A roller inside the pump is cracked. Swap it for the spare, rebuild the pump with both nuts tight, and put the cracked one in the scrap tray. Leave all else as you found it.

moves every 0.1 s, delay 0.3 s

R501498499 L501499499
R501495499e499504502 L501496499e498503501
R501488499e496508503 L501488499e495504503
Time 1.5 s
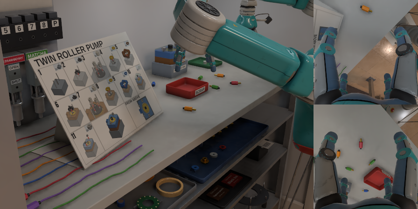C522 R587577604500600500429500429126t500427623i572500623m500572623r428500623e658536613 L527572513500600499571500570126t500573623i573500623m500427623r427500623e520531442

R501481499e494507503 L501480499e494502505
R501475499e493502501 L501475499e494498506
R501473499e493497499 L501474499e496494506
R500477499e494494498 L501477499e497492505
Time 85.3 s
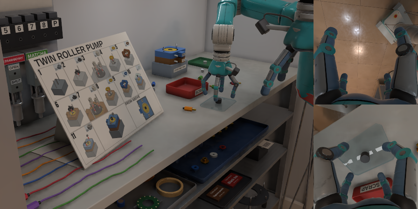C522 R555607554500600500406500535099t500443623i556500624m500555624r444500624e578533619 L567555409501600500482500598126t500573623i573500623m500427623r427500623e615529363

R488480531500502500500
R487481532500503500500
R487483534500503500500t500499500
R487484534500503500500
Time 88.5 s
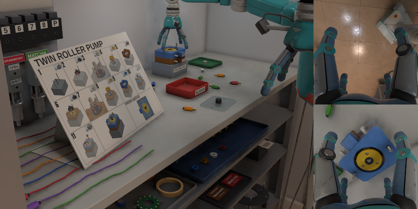C522 R518585646500600500418500558126t500427623i573500623m500573623r428500623e586532625 L567555409501600500482500598126t500573623i573500623m500427623r427500623e615529363

R500503500
R500511499
R501517499
R501516500
R501511501
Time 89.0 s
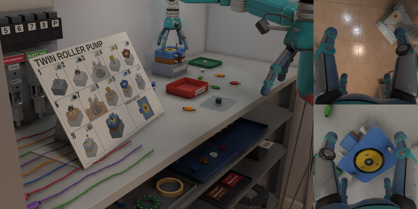C522 R517587646500600500418500558126t500427623i573500623m500573623r428500623e586533626 L567555409501600500482500598126t500573623i573500623m500427623r427500623e615529363

R501505500
hold
hold
Rt500504500i496500500m500496500r504500500
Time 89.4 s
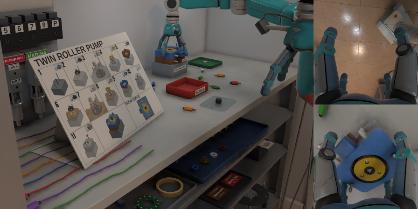C522 R517593646500600500418500558126t500427623i573500623m500573623r427500623e586535626 L567555409501600500482500598126t500573623i573500623m500427623r427500623e615529363

Rt500512500i488500500m500488500r512500500
Rt500512500m500488500r507500501
Rt500506500i497500500m500498500r501500500
Rt500506503i487500504m500488504r515500504
Rt500516504i472500505m500472504r532500504
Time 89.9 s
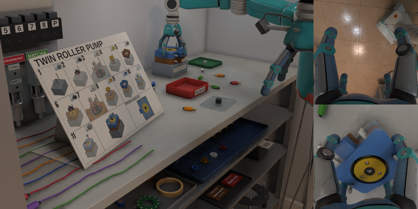C522 R517593646500600500418500558116t500435623i566500623m500565623r432500623e586535626 L567555409501600500482500598126t500573623i573500623m500427623r427500623e615529363

Rt500524503i460500502m500460501r542500502
Rm500462501
hold
hold
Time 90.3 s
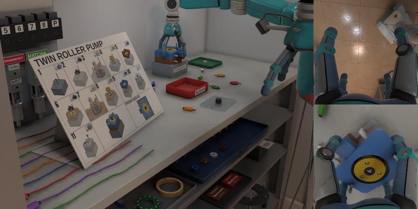C522 R517593646500600500418500558114t500436624i565500624m500564624r434500624e586535626 L567555409501600500482500598126t500573623i573500623m500427623r427500623e615529363

R501491500
R500483500
R500478500
R501477500
R501477500
R501477499
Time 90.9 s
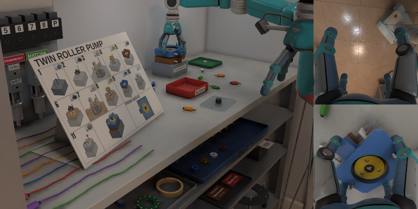C522 R517589646500600500418501558114t500436624i565500624m500564625r434500624e586534626 L567555409501600500482501598126t500573623i573500623m500427623r427500623e615529363

R502476497
R504476493
R509483481e514487506
R514491468
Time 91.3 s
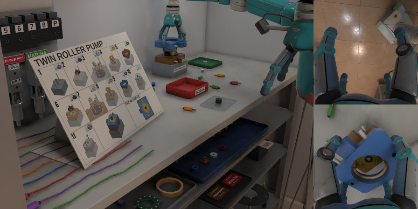C522 R517580646500600500418500558114t500436624i565500624m500564625r434500624e586531625 L567555409501600500482501598126t500573623i573500623m500427623r427500623e615529363

R519497458
R521502453
R522506452
R521507453
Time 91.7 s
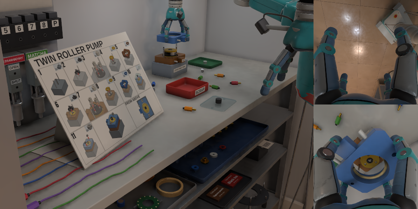C522 R522575636500600500418500558114t500436624i565500624m500564625r434500624e594526629 L567555409501600500482500598126t500573623i573500623m500427623r427500623e615529363

R521508452
R521510453
R521511453
R521512453
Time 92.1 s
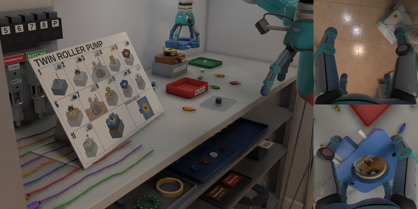C522 R531578615500600500418500558114t500436624i565500624m500564625r434500624e601525632 L567555409501600500482501598126t500573623i573500623m500427623r427500623e615529363

R521512453
R521513454
R520514454e486500493
R520515454
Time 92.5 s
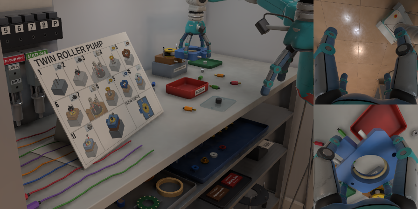C522 R540584594500600500419500558114t500436624i565500624m500564625r434500624e600525632 L567555409501600500482501598126t500573623i573500623m500427623r427500623e615529363

R520516454
R520518455
R520520457
R519522459
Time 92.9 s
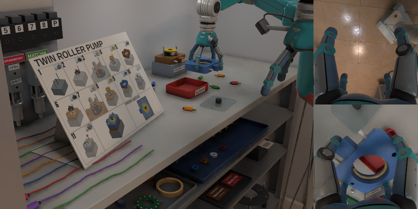C522 R548591574500600500418500558114t500436624i565500624m500564625r434500624e592527628 L567555409501600500482501598126t500573623i573500623m500427623r427500623e615529363

R515523467
R511524477
R506524489e487510490
R503522497
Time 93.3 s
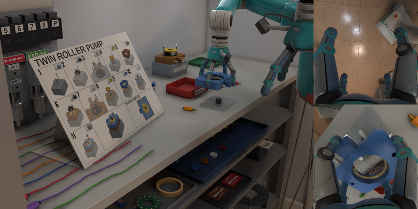C522 R556601556500600500418500558114t500436624i565500624m500564625r434500624e580532620 L567555409501600500482500598126t500573623i573500623m500427623r427500623e615529363

R501516500
R501510500
R500504501
hold
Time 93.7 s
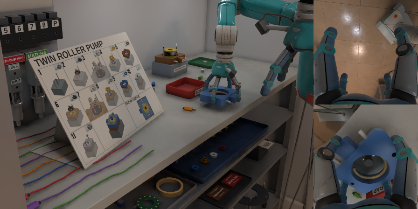C522 R558612551501600500419500558114t500436624i565500624m500564625r434500624e576536617 L567555409501600500482500598126t500573623i573500623m500427623r427500623e615529363

hold
hold
R501500500t500512502i480500503m500481502r520500503
Rt500501500i500500501m500500501r500500501
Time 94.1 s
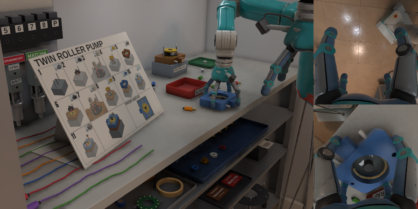C522 R558614552500600500418500558114t500436624i565500624m500564625r434500624e576537617 L567555409501600500482500598126t500573623i573500623m500427623r427500623e615529363

Rt500498500i501500500m500501500r499500500
Rt500497500i502500500m500502500r498500500
Rt500497501i502500501m500503501r498500501
Rt500497501
Rt500498500
hold
Ri497500501m500498501
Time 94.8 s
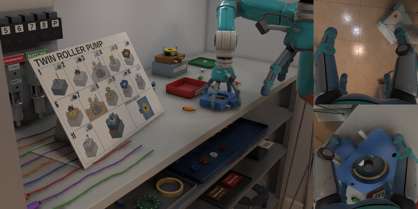C522 R558614551500600500419500558124t500431625i570500624m500569624r429500624e575537617 L567555409501600500482500598126t500573623i573500623m500427623r427500623e615529363

hold
Rm500497501r502500501
Ri497500500
Rm500496500r503500500
R501493500
R501482500i498500501r503500500
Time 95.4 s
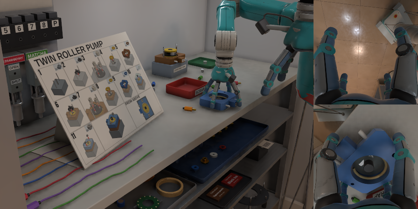C522 R558614551500600500419500558126t500430624i570500624m500570625r428500624e575537617 L567555409501600500482500598126t500573623i573500623m500427623r427500623e615529363

R499475503
R497474507i500500501m500501500r499500500
R492477517501500501500t500498499i503500499m500504499r497500499
R485480530503500501500i504500499m500505499
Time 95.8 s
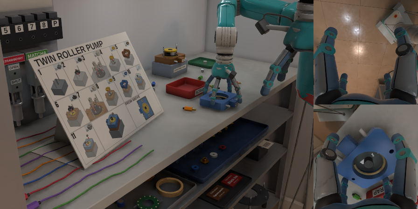C522 R558608552500600500419500558123t500430624i568500625m500566625r431500624e577534618 L567555409501600500482500598126t500573623i573500623m500427623r427500623e615529363

R479483541506500501500m500504499
R477487546507500501500t500499500i502500499m500503499r498500500
R476489547508500502500t500499500i501500499r499500500
R476491548509499502500
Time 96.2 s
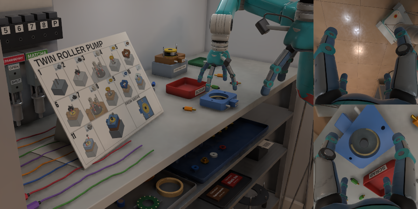C522 R552600564499600505419497558126t500428623i572500624m500571624r428500623e585530623 L567555409501600500482500598126t500573623i573500623m500427623r427500623e615529363

R476493548509499501500
R477495548509500501500e507498504
R477497547509500502500e505496502
R477498545509500502500e502499501
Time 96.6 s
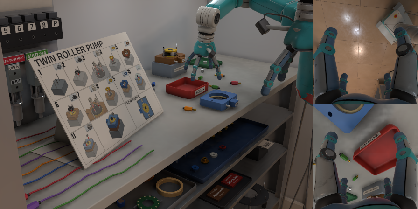C522 R541596585497599517418488556126t500427623i572500623m500572623r427500623e591529627 L567555409501600500482500598126t500573623i573500623m500427623r427500623e615529363

R481501538509500502500
R487505527509500502500
R493504515507499502500
R497501506
